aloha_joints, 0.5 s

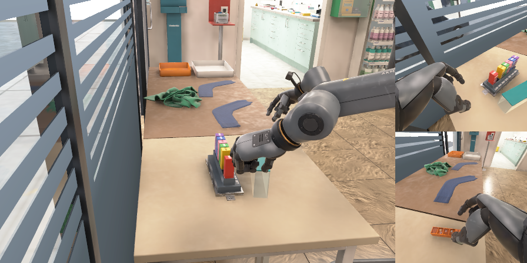R joints -14 13 -23 114 -34 -85 125, 468 -287 100, 52 8 -85, -2 -99 -10, 28, tips 17 16 123, 26 77 125, 6 44 75, -13 40 67. L joints 61 69 -79 91 95 -25 26, 654 223 172, -9 -42 -90, -98 20 1, 28, tips 17 -16 123, 26 -77 125, 6 -44 75, -13 -40 66. Torso joints 758. Base. Camera 807 884 552, -4 -91 -40, -100 4 1
[1.057, 1.201, -1.378, 1.595, 1.653, -0.432, 0.460, 0.29, 0.017, -0.016, 0.123, 0.026, -0.077, 0.125, 0.006, -0.044, 0.075, -0.013, -0.040, 0.066, -0.241, 0.226, -0.396, 1.987, -0.587, -1.479, 2.178, 0.29, 0.017, 0.016, 0.123, 0.026, 0.077, 0.125, 0.006, 0.044, 0.075, -0.013, 0.040, 0.067, 0.758, 0.000, 0.000, 0.000]

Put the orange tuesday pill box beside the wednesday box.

[1.057, 1.201, -1.378, 1.594, 1.653, -0.432, 0.459, 0.29, 0.017, -0.016, 0.123, 0.027, -0.077, 0.125, 0.006, -0.044, 0.075, -0.013, -0.040, 0.066, -0.249, 0.225, -0.397, 1.969, -0.592, -1.458, 2.191, 0.29, 0.016, 0.016, 0.123, 0.026, 0.077, 0.125, 0.006, 0.044, 0.075, -0.013, 0.040, 0.067, 0.758, 0.000, 0.000, 0.000]
